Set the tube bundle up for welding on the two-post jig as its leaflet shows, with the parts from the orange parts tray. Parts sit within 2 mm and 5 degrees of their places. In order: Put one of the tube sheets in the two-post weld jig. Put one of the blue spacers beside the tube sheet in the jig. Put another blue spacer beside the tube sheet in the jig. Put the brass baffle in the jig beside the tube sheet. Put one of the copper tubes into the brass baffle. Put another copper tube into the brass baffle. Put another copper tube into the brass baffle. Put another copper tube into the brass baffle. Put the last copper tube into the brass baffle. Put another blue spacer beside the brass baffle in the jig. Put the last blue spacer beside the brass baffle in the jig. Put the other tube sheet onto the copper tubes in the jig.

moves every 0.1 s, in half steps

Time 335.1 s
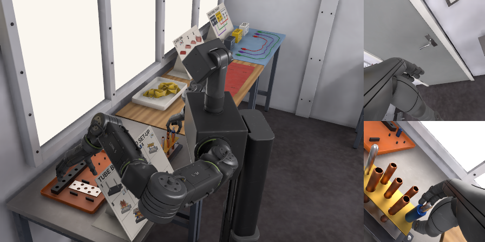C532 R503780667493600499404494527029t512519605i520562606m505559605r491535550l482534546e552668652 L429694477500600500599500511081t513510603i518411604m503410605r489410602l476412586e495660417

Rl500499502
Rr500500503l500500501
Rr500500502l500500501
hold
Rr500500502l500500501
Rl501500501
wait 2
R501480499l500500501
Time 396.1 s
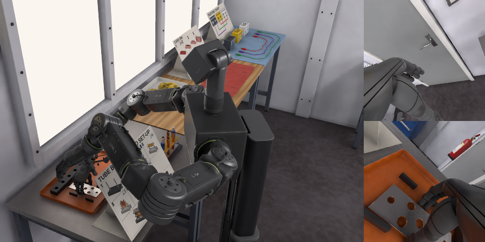C532 R404802576498600496461496408054t512493604i520559605m505561605r492534555l482533550e465713623 L429694477500600501599500511081t513510603i518411604m503410605r489410602l476412586e495660417

Ri500496500m500495500
Ri501500500m500495500
Ri500501500m500495500
R503504500500500500500t500506501i500499499m500499499
Rt500511502i499496499m500497498r500500499l500500499
Rt500516502i499494499m500495498r500500497l500500498
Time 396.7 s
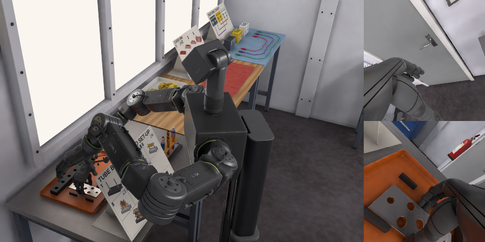C532 R404802576498600496461496408051t512493604i520557605m505557605r492534555l482533550e465713623 L429694477500600501599500511081t513510603i518411604m503410605r489410602l476412586e495660417

Rt501517502i499494499
R503502500l501500498
Rr500500498l501500498
Rm499495498r500500498
Rt501517502i500494499m499494498r500500498l500500498
Rt501518502i500493498r500500498l500500498
Rt501519502m500493498r500500498
Ri499493498r500500498l500500498
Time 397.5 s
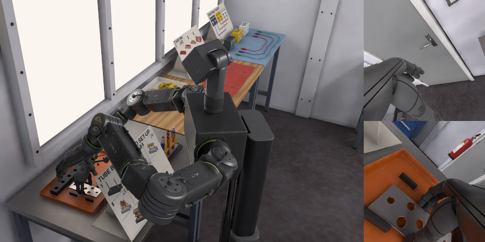C532 R404802576498600496461496408049t512494604i520556605m505556605r492534550l483533545e465713623 L429694477500600501599500511081t513510603i518411604m503410605r489410602l476412586e495660417

R503502500501500499500r500501498
R502502496511500495500
R500500492526500489500
R500498489537500484500
R499496490543500481500m500495498r499501499l500501499
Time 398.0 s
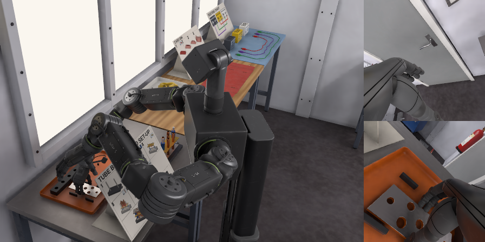C532 R404802575504599509461510409042t513499605i519554604m505554604r492535548l482533544e460709619 L429694477500600500599500511081t513510603i518411604m503410605r489410602l476412586e495660417

R500496494543500481500
R500494500539500485500t501511500i500496500m500496499e465470442
R504494513527500491500t500506499i500496500m500496499r500501499l500501500
R509494521t500512497i499491499m500489499
R512496527507500499500t500504498i499489499m500489500r500501500
